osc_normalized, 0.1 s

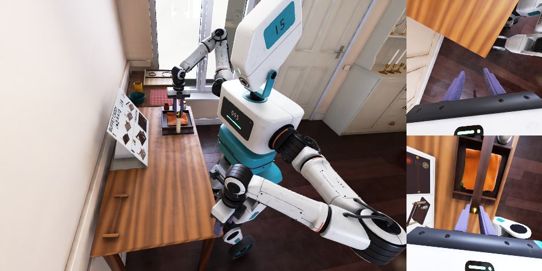R 210 -439 160, 0 -1 -100, -97 25 0, 25. L 340 280 178, 0 0 -100, -94 -33 0, 55. Base. Camera 601 499 837, -41 -65 -64, -88 47 9

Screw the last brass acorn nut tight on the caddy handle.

[-0.001, -0.002, 0.000, -0.001, -0.002, -0.097, 0.71, 0.000, 0.000, 0.000, 0.000, 0.000, 0.000, 0.14, 0.000, 0.000, 0.000]
